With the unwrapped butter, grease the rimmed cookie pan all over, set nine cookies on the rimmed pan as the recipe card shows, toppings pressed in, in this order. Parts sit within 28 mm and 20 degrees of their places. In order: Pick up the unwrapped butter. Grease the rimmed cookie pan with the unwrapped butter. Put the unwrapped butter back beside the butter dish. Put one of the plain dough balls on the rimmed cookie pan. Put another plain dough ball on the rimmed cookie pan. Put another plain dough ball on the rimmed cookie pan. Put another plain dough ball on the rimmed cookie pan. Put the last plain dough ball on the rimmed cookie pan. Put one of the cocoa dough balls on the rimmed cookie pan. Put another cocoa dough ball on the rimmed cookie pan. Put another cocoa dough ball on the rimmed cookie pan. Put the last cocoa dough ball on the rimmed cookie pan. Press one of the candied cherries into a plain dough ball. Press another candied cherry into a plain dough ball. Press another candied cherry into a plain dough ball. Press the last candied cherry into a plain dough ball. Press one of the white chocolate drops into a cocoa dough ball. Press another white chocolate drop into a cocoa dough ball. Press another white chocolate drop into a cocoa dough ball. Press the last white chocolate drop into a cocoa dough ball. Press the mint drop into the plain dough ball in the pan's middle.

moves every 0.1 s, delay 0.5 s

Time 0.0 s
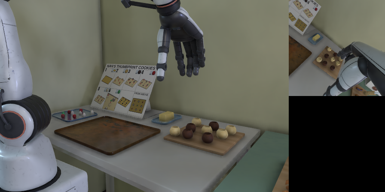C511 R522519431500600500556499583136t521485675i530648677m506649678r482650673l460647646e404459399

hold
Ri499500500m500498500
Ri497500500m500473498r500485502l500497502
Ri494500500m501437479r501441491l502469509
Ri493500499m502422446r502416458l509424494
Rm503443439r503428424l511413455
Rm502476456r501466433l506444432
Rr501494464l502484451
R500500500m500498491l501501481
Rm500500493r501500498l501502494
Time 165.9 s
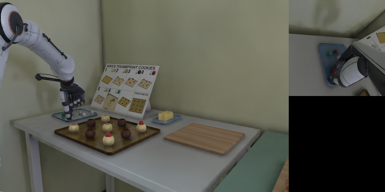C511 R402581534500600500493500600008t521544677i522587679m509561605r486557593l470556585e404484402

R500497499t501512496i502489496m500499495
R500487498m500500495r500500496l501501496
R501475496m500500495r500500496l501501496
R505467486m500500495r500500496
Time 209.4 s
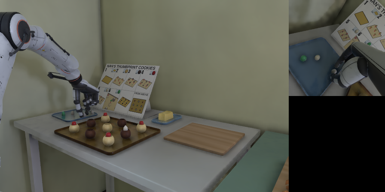C511 R419581542500600500536500593011t522544676i522590678m509562605r486557594l470556585e405489409

Rt500503500i501496500
Rt500503500i500496500
Rt501500500i500499500
Rt501504498i501495498m500500498r500500498l500500499
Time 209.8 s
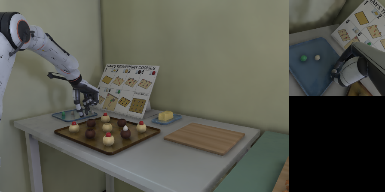C511 R419581542500600500536500593005t522547676i522586678m509562605r486557594l470556585e405489409

Rt501509497i501491497m500499495r500500496l500500496
Rt501511497i502490497r500500496l501500496
Rm500500495r500500496l501501496
Rm500500495r500500496l501501496
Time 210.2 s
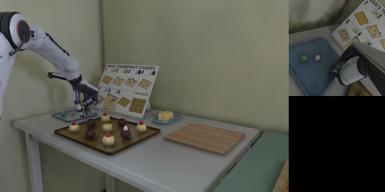C511 R419581542500600500536500593002t521549677i522583679m509562605r486557594l470556585e405489409

R501493498r500500496
R501483498m500500496r500501496l500501497
R502472492m500500496r500501496l500501497
R505467481499500500500
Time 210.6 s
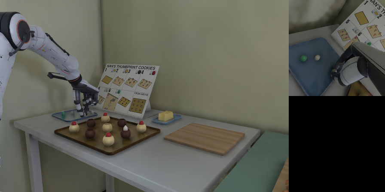C511 R419581542500600500536500593000t521550676i523582678m509561601r486557590l470556581e405489409

R511470468497500501500m500500496r499501496l500501497
R515480457495500502500
R518490450494500503500m500501497r499501497l500501498
R519496447494500503500
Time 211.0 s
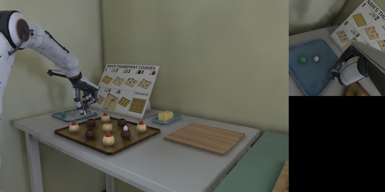C511 R419576542500600500536499593000t522550676i523582678m509562596r486558585l470557577e405488408

R519499447494500502500m500502498r500502499
R518499447494500502500
R518498446494500502500
R517498446494500502500r499502499
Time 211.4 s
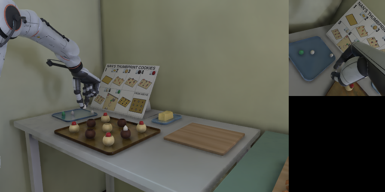C511 R424566527499600496536504593000t522550676i523582678m510562591r486558581l469559573e406482397

R517500446493500502500
R518501446493500502500
R517503450494500502500
R517505453494500502500
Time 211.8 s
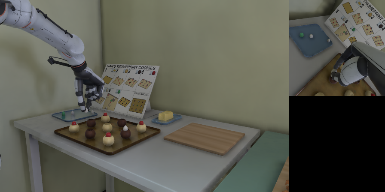C511 R432565504496599490536511593002t522550676i523582678m510564589r486560580l469559573e407476380

R514508463495500501500
R509512476496500501500
R505511487
R502506495
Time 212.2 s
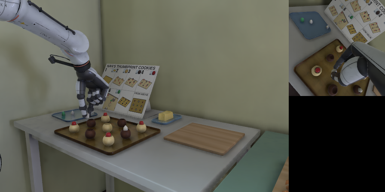C511 R439565481493598483536518592002t522550676i523582678m510564589r485561580l469559573e405473365

hold
R500500500498500500500
hold
hold
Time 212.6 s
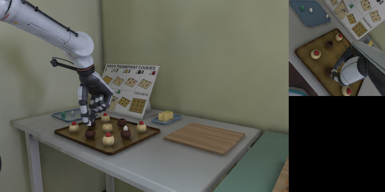C511 R444569467491597478535523591002t522550676i523582678m510564589r485561580l469559573e402473357

R501503500
R502506502
R502506502
R501504501
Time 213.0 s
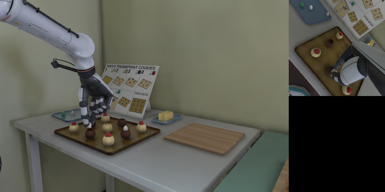C511 R444570466491597477535525590002t522550676i523582678m510564589r485561580l469559573e402473358

R501502502
R501501503502500499500
R500499500508500497500
R498499495513500495500
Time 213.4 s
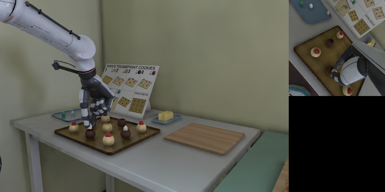C511 R445572467491597476535526590002t522550676i523582678m510564589r485561580l469559573e403473360

R497499491516500494500
R497501492516500494500
R498503494510500496500
R499505497
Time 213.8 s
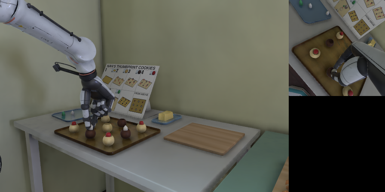C511 R445573469492597478535523591002t522550676i523582678m510564589r485561580l469559573e403473361

hold
hold
hold
R500501499t501505499i500495499
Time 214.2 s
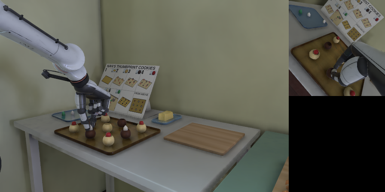C511 R445574467500600500536500593002t522550676i523582678m510564589r485561580l469559573e397474347

R501499499t501500500i500499500l500500501
Rt500499500i500501500l500500501
R500497500t500499500i500502500l501500500
R498489504t500498500i500503500l501500500
R494480510t500497500i500503500
